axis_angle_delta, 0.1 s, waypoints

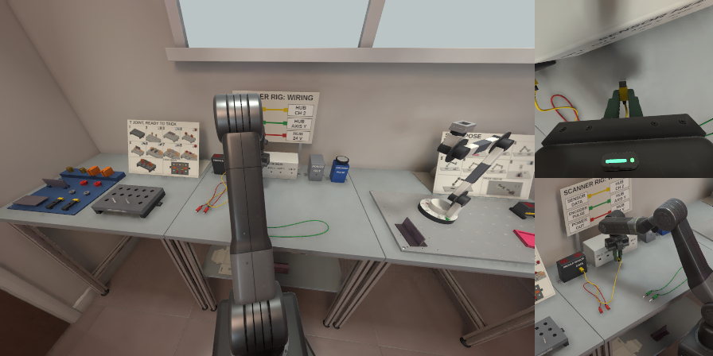R 640 -32 79, -1 0 -100, -43 -90 0, 14. Base. Head -6 36. Camera -81 -8 589, 80 -8 -59, -10 -100 0

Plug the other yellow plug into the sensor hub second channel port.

position: 1.7 -0.2 -0.5; rotation: 0.00 -0.01 1.00 7.9; gripper: 0.7
base: 0.0 0.0 0.0
head: -0.4 0.1
